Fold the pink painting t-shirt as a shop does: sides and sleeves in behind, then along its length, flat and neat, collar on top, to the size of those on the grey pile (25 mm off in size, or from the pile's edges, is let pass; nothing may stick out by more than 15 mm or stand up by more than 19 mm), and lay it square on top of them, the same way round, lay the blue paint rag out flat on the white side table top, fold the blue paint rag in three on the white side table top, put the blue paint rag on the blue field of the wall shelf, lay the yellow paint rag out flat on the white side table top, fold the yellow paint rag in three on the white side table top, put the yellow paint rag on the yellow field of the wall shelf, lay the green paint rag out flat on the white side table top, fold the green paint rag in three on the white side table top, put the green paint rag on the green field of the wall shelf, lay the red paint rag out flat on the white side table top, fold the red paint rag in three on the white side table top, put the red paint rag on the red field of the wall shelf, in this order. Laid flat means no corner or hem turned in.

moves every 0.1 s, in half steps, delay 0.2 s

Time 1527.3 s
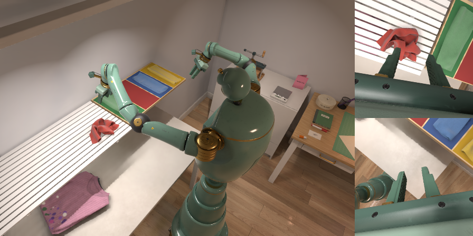C544 R545734587452587487474500597030e637715600 L421726511470594516546500589049e478707452

hold
hold
hold
L504514495498500497505
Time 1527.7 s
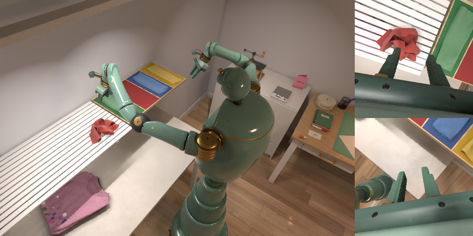C544 R545734587452587487474500597030e637715600 L421726511470594516546500589049e478707452

L507534493495500492500
L510556486493500485500
L513570483491500482504
L512576478491500482500
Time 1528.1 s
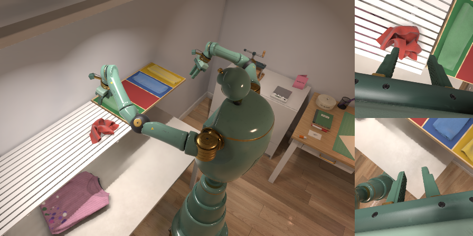C544 R545734587452587487474500597030e637715600 L422730510473595514546500589054e478709452

L513574480491502482500
L512558485490502485500
L509538492494500490500
L504520495497500495500
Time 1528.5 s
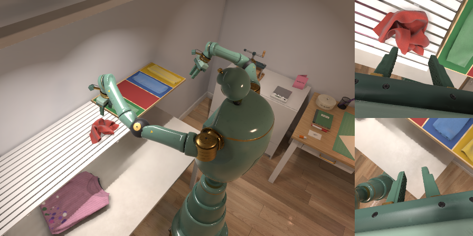C544 R545734587452587487474500597030e637715600 L424746506486599508547500588058e478715451

L502506496499500498505
hold
hold
L500498500500500500497
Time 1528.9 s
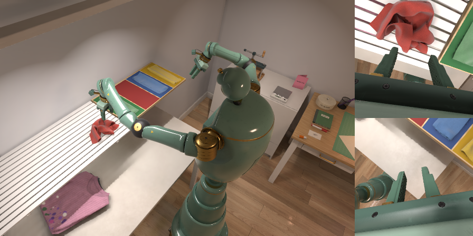C544 R545734587452587487474500597030e637715600 L426752505491599505547500588063e478717452

hold
hold
hold
L503504501501506502500
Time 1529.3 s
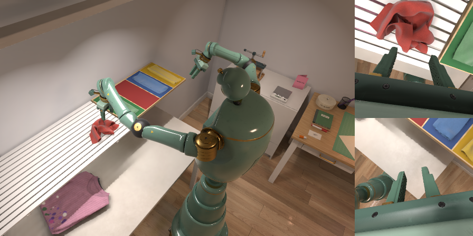C544 R545734587452587487474500597030e637715600 L426752505491599505547500588060e479717452

L507510503501514502500
L511518507501522502503
L514524510501528502497
L515524509500532504500
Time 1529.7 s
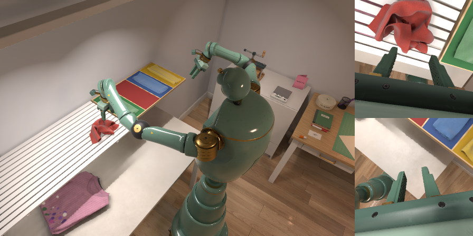C544 R545734587452587487474500597030e637715600 L426753506490599506553500585060e478718452

L516524511500534504494
L518524510502532503500
L518526510502532503500
L518526510502532503500
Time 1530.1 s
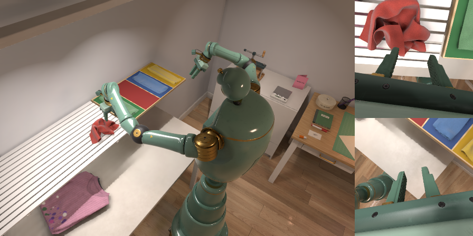C544 R545734587452587487474500597030e637715600 L430759509489599509574502567055e478725449

L517526513501532502500
L517526513499532503500
L517524513500534504497
L515530509502532503500
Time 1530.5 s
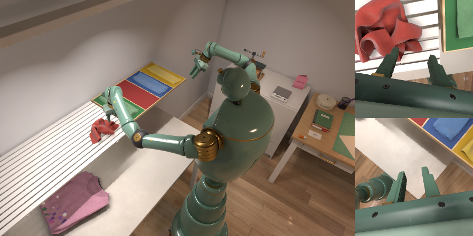C544 R545734587452587487474500597030e637715600 L434765511490599512588503547055e479731447

L514538508502528503500
L508550505501518502500
L505558504
L503550501
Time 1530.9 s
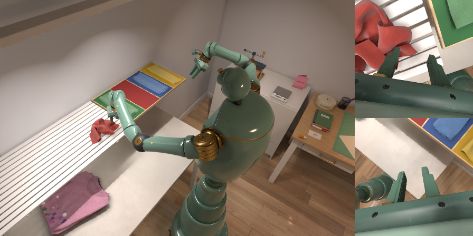C544 R545734587452587487474500597030e637715600 L436774513490598515596505528052e481736446

L502538499
L501520497
hold
hold
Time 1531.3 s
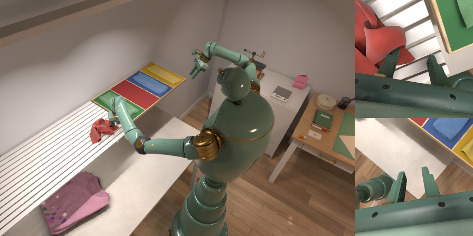C544 R545734587452587487474500597030e637715600 L437782513490598516596505528052e482740446

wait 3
L498504497498500501493
L494506494498500501485
L491506494
L489506493497500499493
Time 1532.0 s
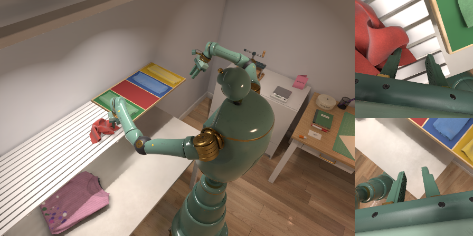C544 R545734587452587487474500597030e637715600 L437782513490598516596505527038e482740446

L486506492
L487506494500500500490
L490506495500498500490
L492508495500498500495
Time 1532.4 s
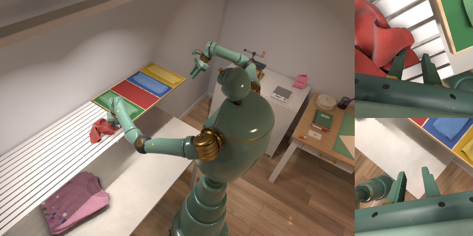C544 R545734587452587487474500597030e637715600 L434782512490598515596506527021e482739447

L491508496
L491506496499500498492
L490508495
L492508495500500500495
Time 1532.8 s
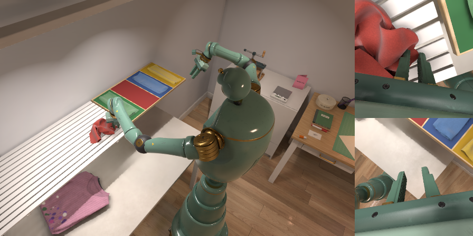C544 R545734587452587487474500597030e637715600 L433782512489598515596506528005e482739447

hold
L498502497
L502478496
L508454497
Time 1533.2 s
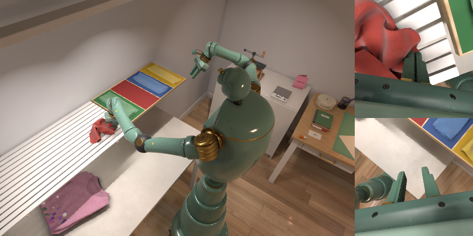C544 R545734587452587487474500597030e637715600 L432782512490598515596506527001e482738447

L506460499
hold
hold
hold
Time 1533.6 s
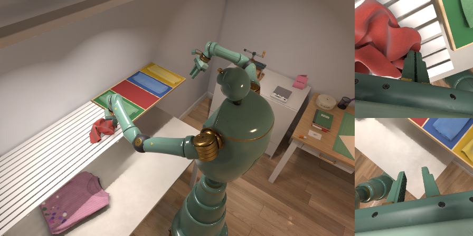C544 R545734587452587487474500597030e637715600 L433776511490598515596506528001e481736446

hold
hold
hold
hold
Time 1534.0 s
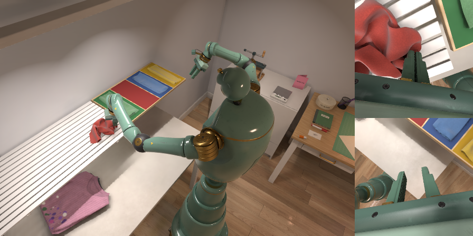C544 R545734587452587487474500597030e637715600 L433776511490598515596506528001e481736446

L500500500
hold
hold
hold
L501486497502498499500
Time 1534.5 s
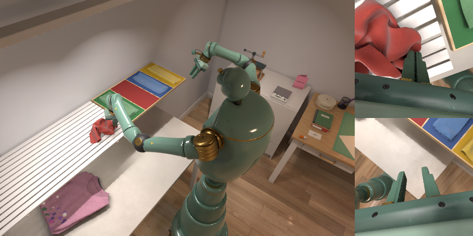C544 R545734587452587487474500597030e637715600 L433776511490598515596506528001e481736446

L501468494504496500500
L500446493507492500500
L502432492507490500500
L501426490510488501500
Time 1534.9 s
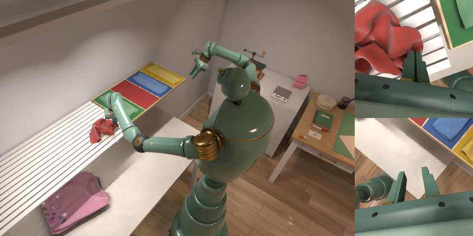C544 R545734587452587487474500597030e637715600 L433771511489598517595505530001e480735445

L501426490510488501500
L498422489510488501500
L498424489509488499500
L499424491509490499500
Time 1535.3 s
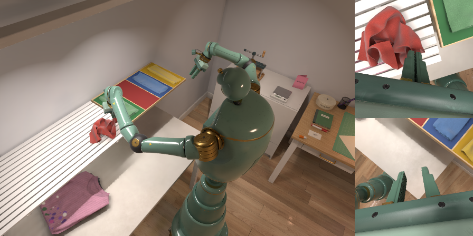C544 R545734587452587487474500597030e637715600 L433753509486596524592503540001e477729440

L500424493510490501500
L502422492508488502500
L505424490509488504500
L507422489509488504500
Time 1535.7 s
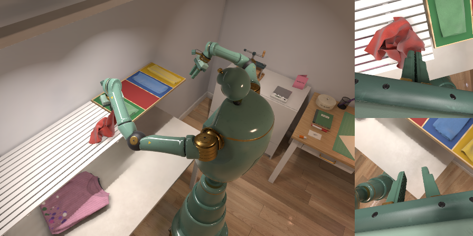C544 R545734587452587487474500597030e637715600 L433736507483594529588501548001e475721438

L507426489509490504500
L510426489509490506500
L511426491509490506500
L511426491509490506500
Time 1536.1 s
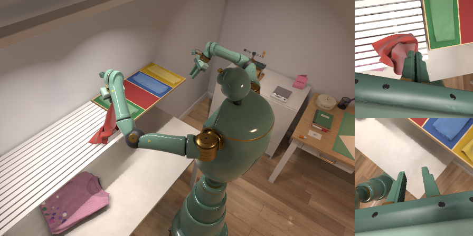C544 R545734587452587487474500597030e637715600 L434722505478592534584500554001e474714435

L513430490509490506500
L521442489507492503500e501472490
L531454490504494502500
L549474491497502499500
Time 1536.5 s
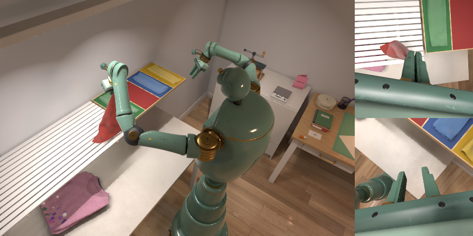C544 R545734587452587487474500597030e637715600 L437706503471588537580501560001e474706432

L563492491491508494500
L570504492490510492500
L574510494490510492500
L575512491490510492500
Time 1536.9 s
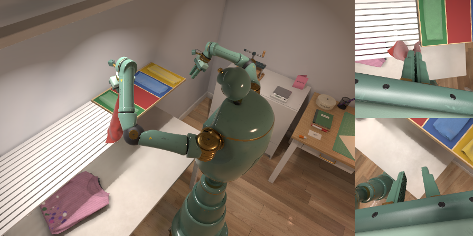C544 R545734587452587487474500597030e637715600 L450702501473590535581501558001e474700427

L577510487490510492500e503484486
L577510487489510490500
L576512490489510490500
L561508495491508494500e505472490
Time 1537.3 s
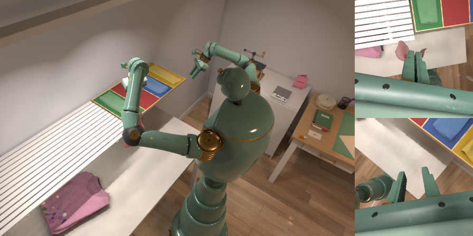C544 R545734587452587487474500597030e637715600 L466705498480593530585501552001e475696424

L543504497495506496500
L524502497
hold
L500500500499500498500
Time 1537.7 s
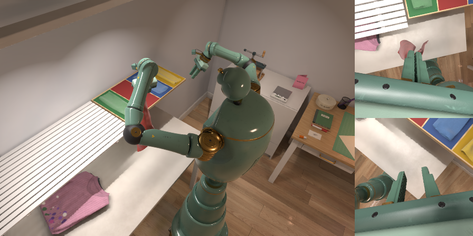C544 R545734587452587487474500597030e637715600 L476706498484595527588501548001e476692422

hold
hold
hold
hold
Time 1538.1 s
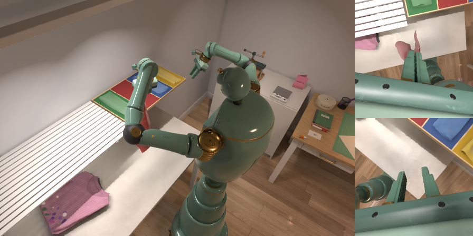C544 R545734587452587487474500597030e637715600 L476706498485595527588500548001e476692422

hold
hold
B495497500
B486491501
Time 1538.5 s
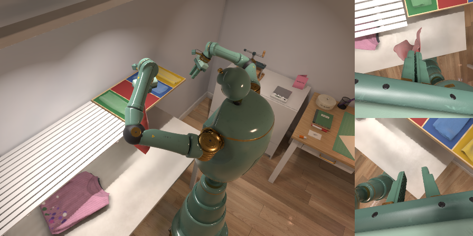C544 R545734587452587487474500597030e637715600 L476706498485595527588500548001e476692422

B477486502
B471483502
B470482502
B474484502
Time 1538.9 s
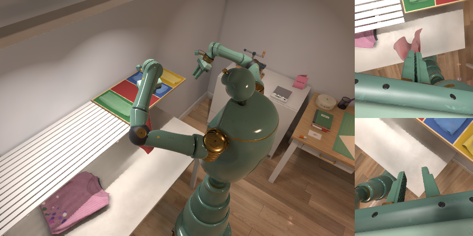C544 R552734586452587487474500597030e643715600 L484706497485595527587500549001e482692422

B481489502
B491495501
hold
hold
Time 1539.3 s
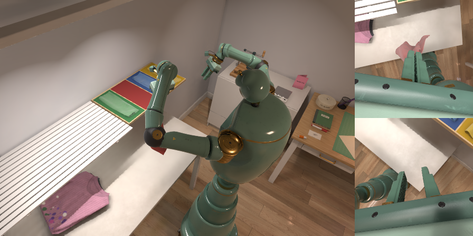C544 R565734585452586487473500596030e656715599 L497706495484595527587501549001e495692420

hold
hold
hold
hold
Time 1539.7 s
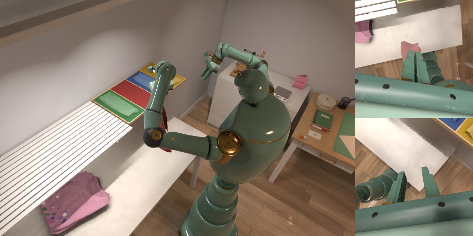C544 R564734585452587487473500596030e656715599 L495706495485595527587500549001e496692420

hold
hold
hold
hold
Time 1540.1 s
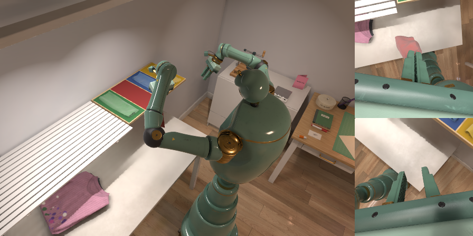C544 R564734585452587487473500596030e656715599 L496706495485595527587500549001e496692420

hold
hold
hold
hold
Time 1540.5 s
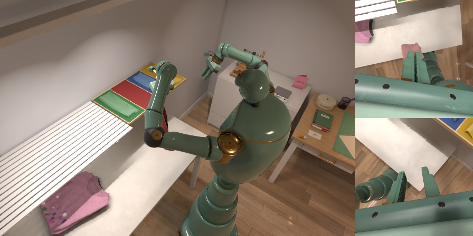C544 R564734585452587487473500596030e656715599 L496706495485595527587500549001e496692420

hold
hold
hold
hold
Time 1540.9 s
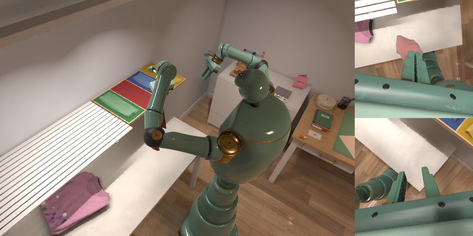C544 R564734585452587487473500596030e656715599 L496706495485595527587500549001e496692420

hold
hold
hold
hold
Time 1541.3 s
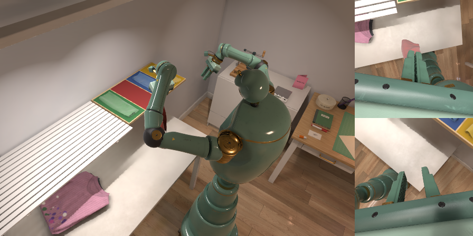C544 R564734585452587487473500596030e656715599 L496706495485595527587500549001e496692420

hold
hold
hold
hold
